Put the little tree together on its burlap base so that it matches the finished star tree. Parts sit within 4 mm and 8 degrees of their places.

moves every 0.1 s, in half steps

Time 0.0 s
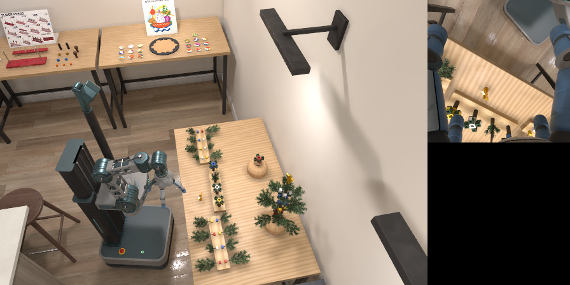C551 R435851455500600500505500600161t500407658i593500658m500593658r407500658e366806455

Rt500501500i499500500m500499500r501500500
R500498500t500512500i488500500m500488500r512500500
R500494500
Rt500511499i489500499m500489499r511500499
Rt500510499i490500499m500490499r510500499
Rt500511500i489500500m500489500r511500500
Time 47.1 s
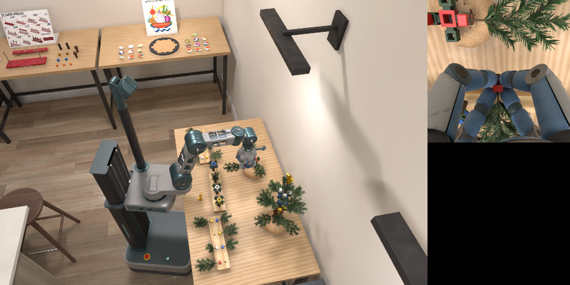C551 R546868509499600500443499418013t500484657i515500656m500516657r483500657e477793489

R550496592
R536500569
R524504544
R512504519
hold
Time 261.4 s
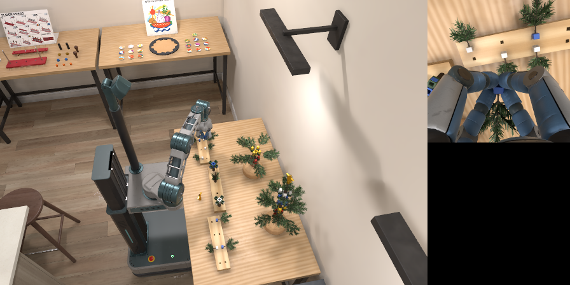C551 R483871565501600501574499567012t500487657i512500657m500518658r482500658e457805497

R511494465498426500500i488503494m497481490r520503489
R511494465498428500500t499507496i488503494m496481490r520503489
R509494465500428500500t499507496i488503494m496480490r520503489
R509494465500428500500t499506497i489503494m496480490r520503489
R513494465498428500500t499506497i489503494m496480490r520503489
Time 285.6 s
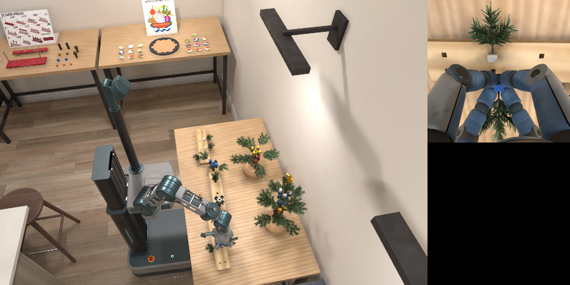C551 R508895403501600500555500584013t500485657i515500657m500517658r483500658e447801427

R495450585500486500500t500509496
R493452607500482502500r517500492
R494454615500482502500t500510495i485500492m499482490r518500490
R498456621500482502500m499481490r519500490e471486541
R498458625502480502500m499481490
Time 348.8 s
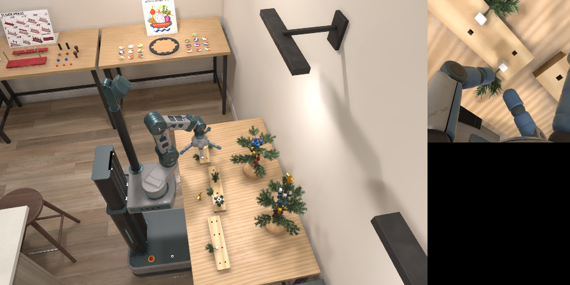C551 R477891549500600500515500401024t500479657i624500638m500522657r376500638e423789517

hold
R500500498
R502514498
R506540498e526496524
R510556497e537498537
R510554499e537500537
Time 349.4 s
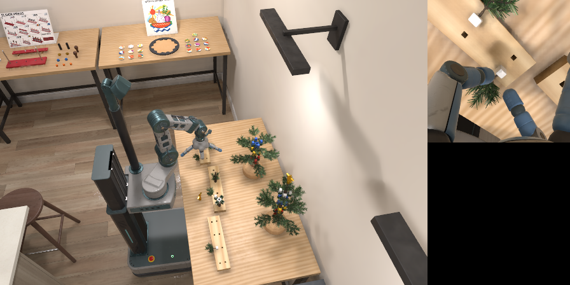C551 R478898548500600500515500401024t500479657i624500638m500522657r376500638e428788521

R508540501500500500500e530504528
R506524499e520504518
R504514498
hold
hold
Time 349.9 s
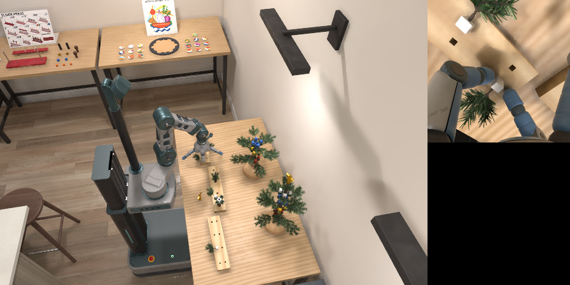C551 R479905548500600500515500401024t500479657i624500638m500522657r376500638e433789526

hold
Rt500505500m500496500
hold
Rt500505500
Rt500505500m500496500
Rt500503500m500496501
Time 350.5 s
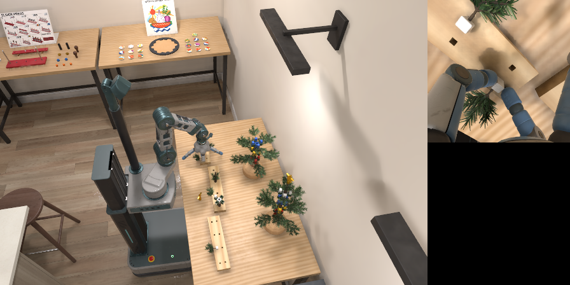C551 R479905548500600500515500401015t500484658i624500638m500518657r376500638e433789526

Rt500500499m500496501
Rt500499499m500495500
Rt500505498m500496497
Rt500511496i497500503m500490494r504500504
Rt500515493i494500506m500484490r507500506
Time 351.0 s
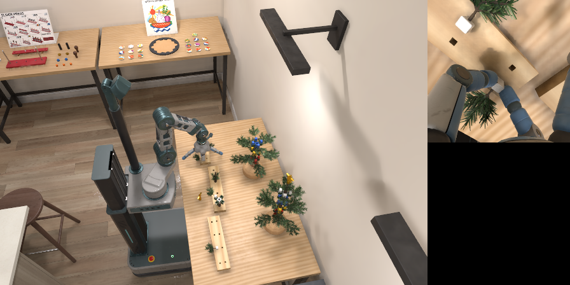C551 R479905548500600500515500401010t500486657i624500638m500515657r376500638e433789526

Rt500514493i493500506m500481489
Ri492500506r507500505
R502496500i493500506r507500505
R504486500i493500505r507500505
R506472498i493500505r507500505e476498500
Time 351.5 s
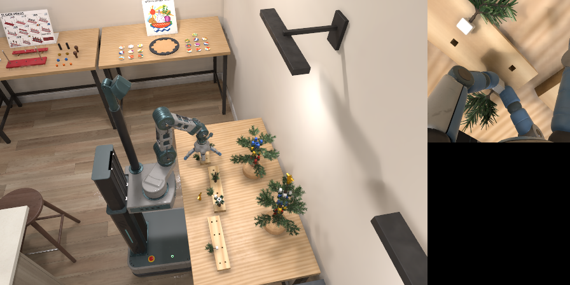C551 R480903548500600500515500401009t500487657i613500647m500514657r387500647e432789525

R506450496i494500504r507500505
R509432491500496500500i494500504r507500504
R524414478498488500500t500512494r507500504
R539402465498478500500i497500502r507500504
R554404449498466502500r507500504
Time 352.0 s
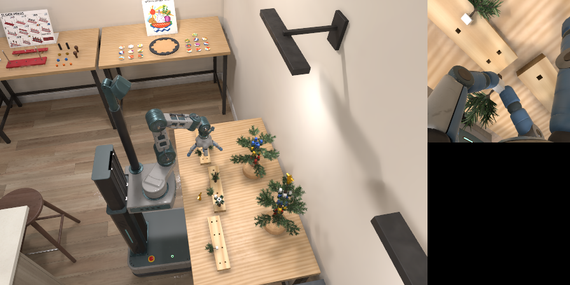C551 R485884544500600500523500403009t500487657i605500652m500514657r397500653e423788521

R565418432498456502500
R573436418498446502500
R573450408500438502500
R565462394500432502500
R559472385498428502500
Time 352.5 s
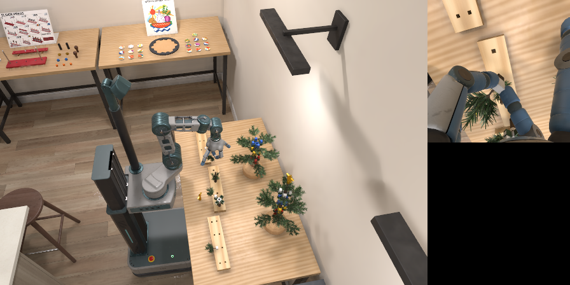C551 R502868522500600500568500427009t500487657i605500653m500514657r402500656e432789514

R548482378498426500500i501500499m500480488
R535494373498430500500
R519504366498458500500
R503510363498488500500i498500501e526500474
R487520365498516500500i496500502
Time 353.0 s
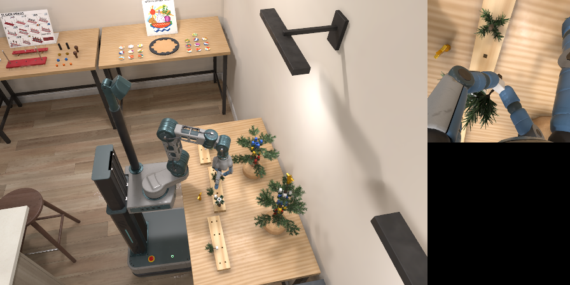C551 R510866491500600499593500464008t500487657i606500652m500514657r402500656e441789505

R477530371498532500500
R472542384498536500500
R472550402498532500500i497500502
R478548434498522500500
R487540461498512500500
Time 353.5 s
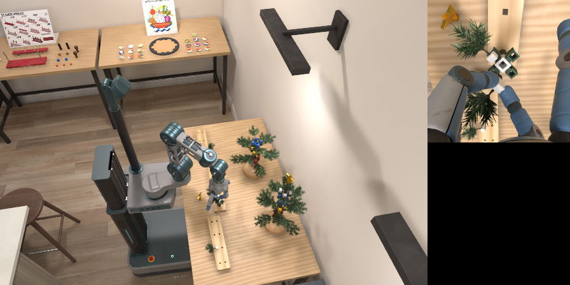C551 R504877459499600499581500442008t500487657i601500655m500514657r402500656e447788497

R495524484498506500500i500500499
hold
hold
Ri497500501
R500500500
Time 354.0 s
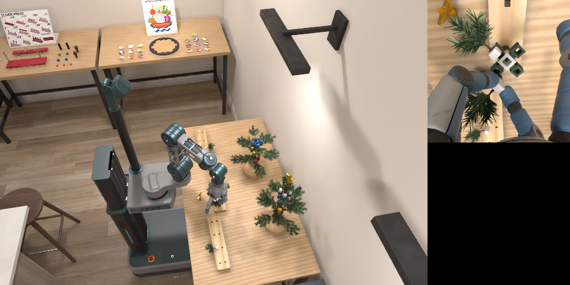C551 R503880457499600498580500440008t500487657i599500655m500514657r402500656e448788496

R496500502500500498500
R492500505502500496500
R492500505
hold
hold
hold
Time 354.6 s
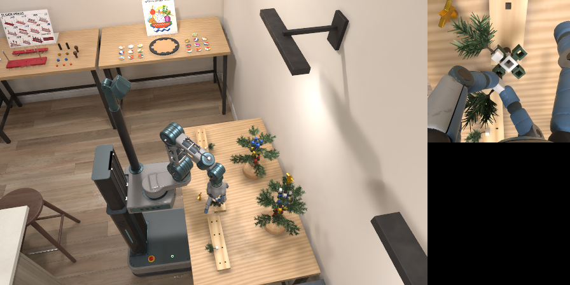C551 R502880458501600499580499440008t500487657i597500656m500514657r402500656e447789498

hold
R500502500
R500504502502500502500
R500506500
R500506498
R500506500
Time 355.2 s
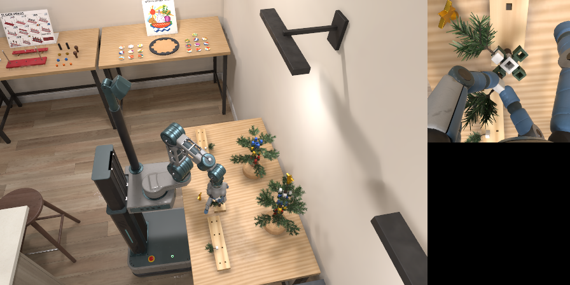C551 R502881458500600500580500440008t500487657i597500656m500514657r402500656e448788497

R500506502
R502508500
R502508500
R500510500
R500510502
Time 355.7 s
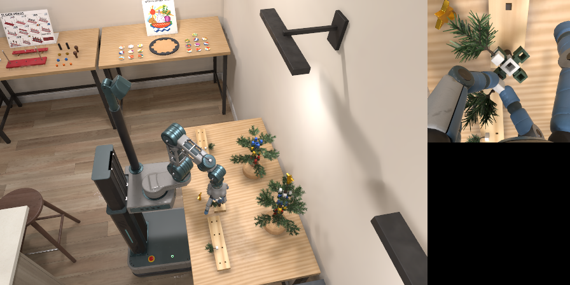C551 R502884458500600500580500440008t500487657i597500656m500514657r402500656e448788496

R500512500
R500512500
R500510500
R500508500
R500506498
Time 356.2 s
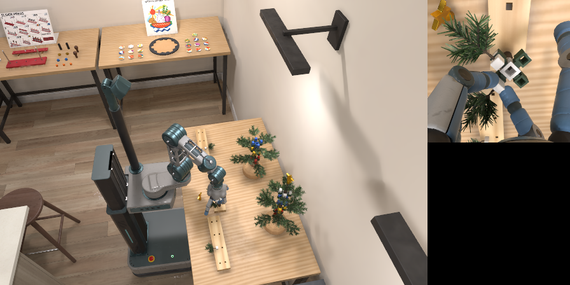C551 R502886458500600500580500440008t500487657i597500656m500514657r402500656e449788495

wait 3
Rt500506497m500490494
Rt500501500m500501500
Rt500498500m500502500
Rt500496500m500504500
Rt500492500i508500496m500505500r493500496
Rt500493500i514500492m500506500r485500491
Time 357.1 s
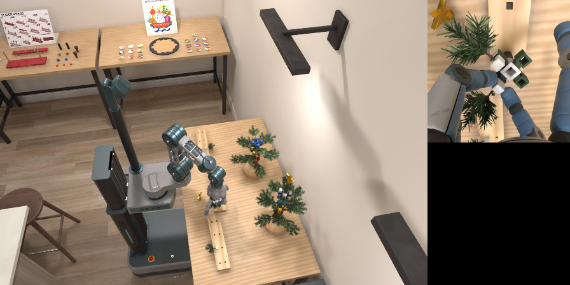C551 R502887458500600500580500440017t500483657i598500655m500518657r401500655e450788495

Rt500496500i519500488m500503500r480500487
Ri517500489r484500489
R500498500i513500491r488500491
R500494500i509500493r492500494
R500484498
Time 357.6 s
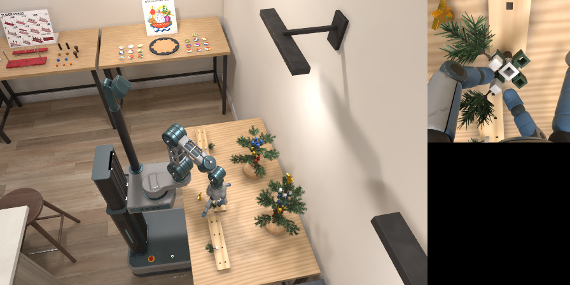C551 R502886458500600500580500440024t500479657i621500641m500522657r379500641e449788495

R500472498
R499456490500504498500r499500499
R496440476500508496500i501500499r499500499
R492442451501516492500
R485460421505528488500
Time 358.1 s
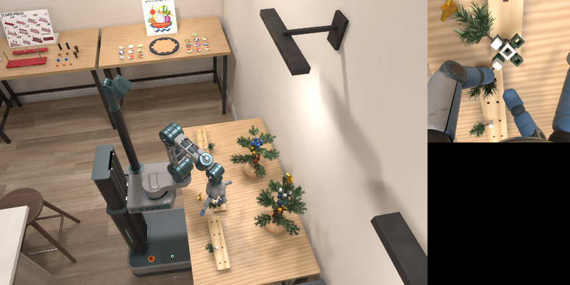C551 R501874453504600500576497435024t500479657i624500638m500522657r376500639e446789497

R483482397507536485500
R482498385509540483500
R484512383509540483500
R484524385509540483500
R487534389510538481500
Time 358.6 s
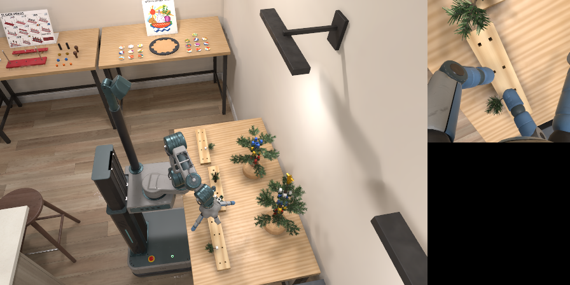C551 R497874424518598503548494412024t500479657i624500638m500522657r376500638e452788481

R487544393510536481500
R488552403511534485500
R487558417511530487500
R489554439507522489500
R493546460503514494500
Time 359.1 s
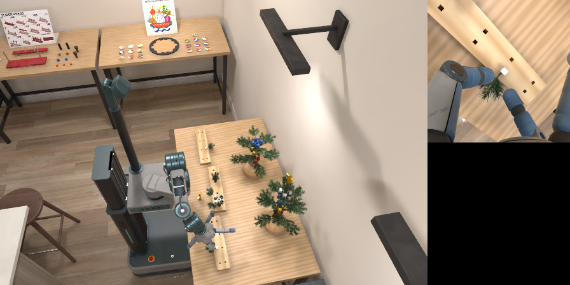C551 R494887400532595506521500402024t500479657i624500638m500522657r376500638e454791454

R498530482500506496500
R502514496
hold
R500500502500500500500
hold
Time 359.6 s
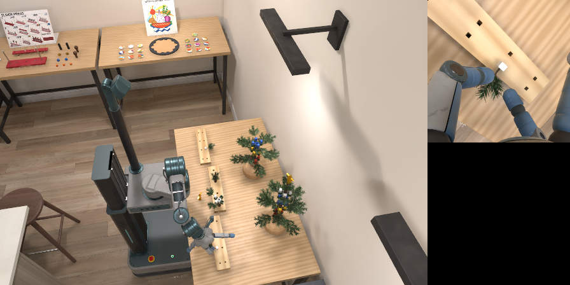C551 R494891398534594506518499402024t500479657i624500638m500522657r376500638e454792450

R508514499
R524538500
R532554501
R528552502500498502500
R518540502
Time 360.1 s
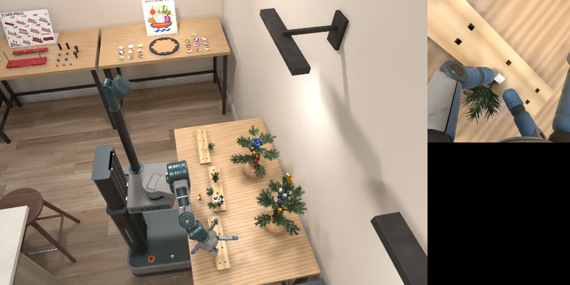C551 R500901398533594507519500402024t500479657i624500638m500522657r376500638e457795445

R512528503
R506516503
hold
hold
hold
Rt500505500m500496500
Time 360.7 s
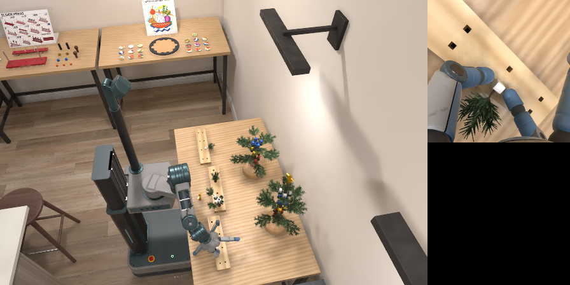C551 R501905398533594506519500402024t500479657i624500638m500522657r376500638e459796443

hold
Rt500505500m500496500
Rt500505500m500496500
Rt500505500m500496500
Rt500505500m500496500
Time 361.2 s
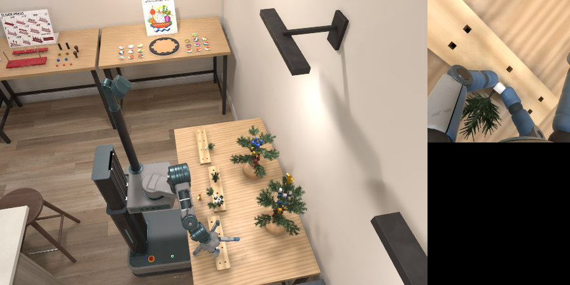C551 R501905398533594506519500402012t500486658i624500638m500517657r376500638e459796443

Rt500502499m500497499
Rt500507496i498500502m500489494r502500502
R500502498t500511493i494500505m500482490r506500505
Rt500512493i493500506m500481489r507500506
Rt500513493i493500506m500481489r507500506
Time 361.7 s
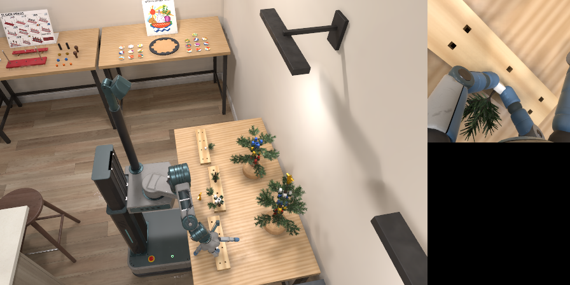C551 R501905398533594506519500402009t500488657i619500642m500515657r381500642e459796443

R500500500i493500505r507500505
R500492500i493500505r507500505
R500480500i493500505r507500505
R504466504500496500500i493500505r507500505
R509458509498490500500t500512494i493500505r507500505
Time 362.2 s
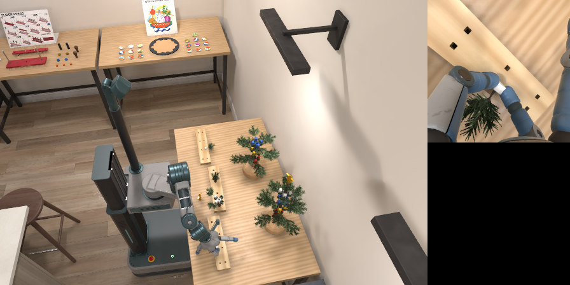C551 R501901399533594506520500402009t500488657i610500650m500515657r390500650e458795445

R522458522494476504500
R537460537489458509500i498500501r501500501
R544462546487444511500i502500498m500481489r497500498
R543464553487438511500
R539466555489436511500i499500501
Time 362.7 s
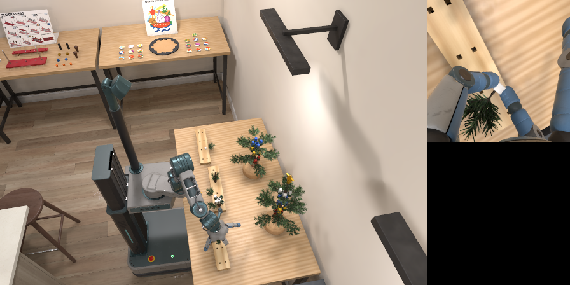C551 R510890408523597508556494417009t500488657i607500651m500515657r392500651e461793455

R537470557491434511500i494500503
R533474555493434511500
R527476558497434510500i499500500
R523478558499432510500i498500501
R519478557499432510500i496500502
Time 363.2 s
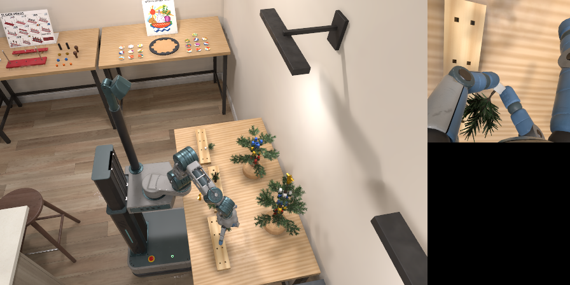C551 R517883424507599512594497466009t500488657i602500654m500515657r391500651e466792462

R513480559501434508500
R505482564505434508500e510500529
R498484566507434507500
R494486567509434507500
R489488565511434507500
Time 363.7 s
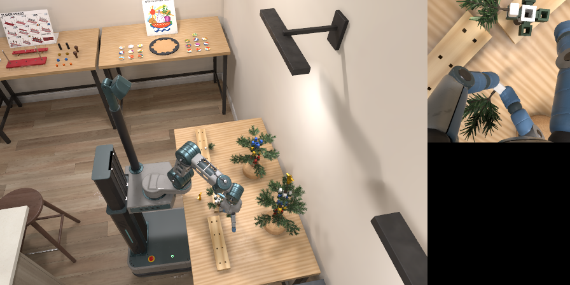C551 R518879441492598516596504527009t500488657i598500656m500515657r391500651e468791469

R485492565513434507500
R481496564515436507500
R477498558515440507500
R478504548514450505500
R483512536510464503500
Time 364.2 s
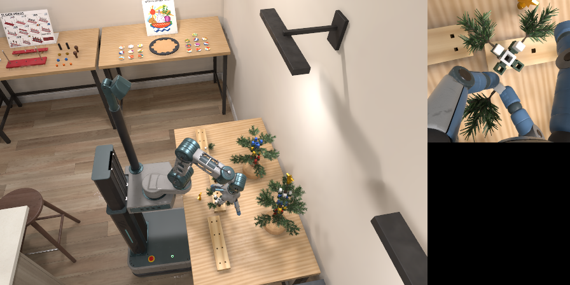C551 R512878457477596518567502575009t500488657i598500656m500515657r391500651e467791474

R488512519506480501500
R495506506
hold
hold
R496506496502502502500
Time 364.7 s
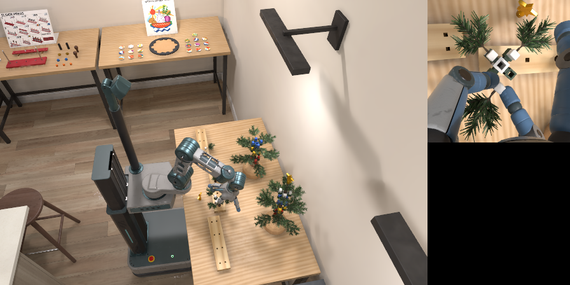C551 R511879459475595519560500580009t500488657i598500656m500515657r391500651e467791474

R492510495504504504500
R494508495
hold
R498500500500502500500
hold
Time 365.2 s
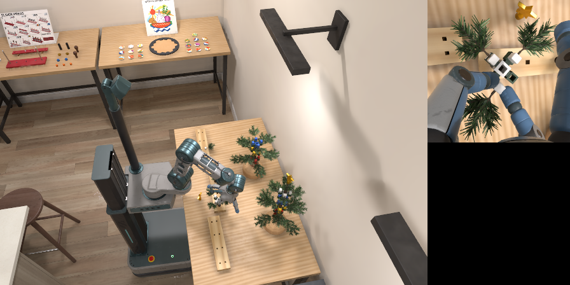C551 R509881459473594521561499579009t500488657i598500656m500515657r391500651e467791473

hold
hold
R502500498
R502502496
R500506498
R498506500
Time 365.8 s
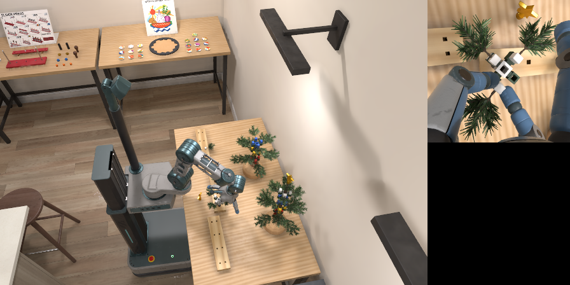C551 R509881458473594521562499579009t500488657i598500656m500515657r391500651e468791472

R500506500
R500506500
R500508500
R498508500
R500508498
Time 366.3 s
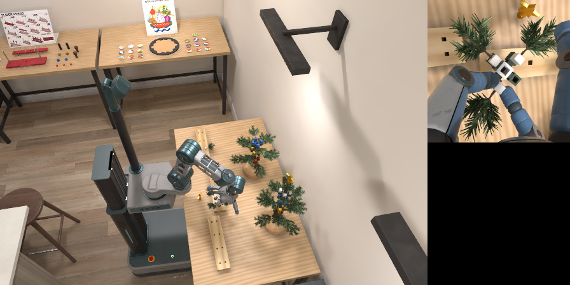C551 R509883458473594521562499579008t500488657i598500656m500515657r391500651e468791472

R500510498
R500510500
R498510500
R498510500
R500510500
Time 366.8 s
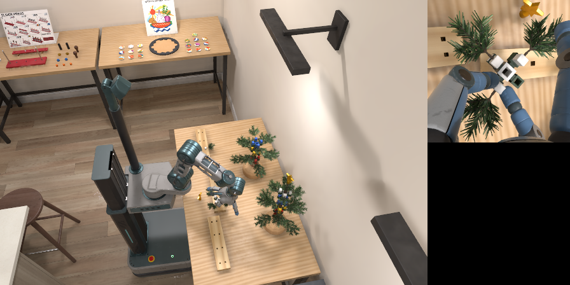C551 R509886458474594521562499579008t500488657i598500656m500515657r391500651e469791471

R500506500
hold
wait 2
Rt500506497m500490495
Rt500499500m500501500
Rt500498500m500502500
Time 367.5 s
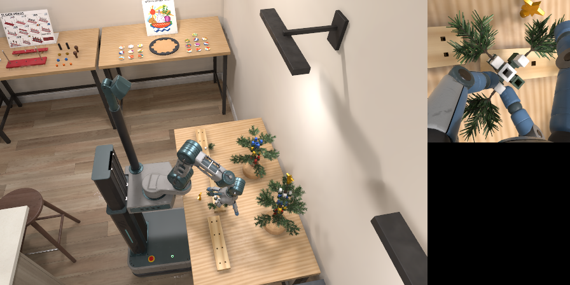C551 R509886458474594521562499579010t500487657i598500656m500515657r391500651e469791471

Rt500496500m500504500
Rt500493500i507500496m500506500r496500497
Rt500493500i515500491m500506500r493500495
Rt500496500i515500491m500502500
Ri514500490r494500495
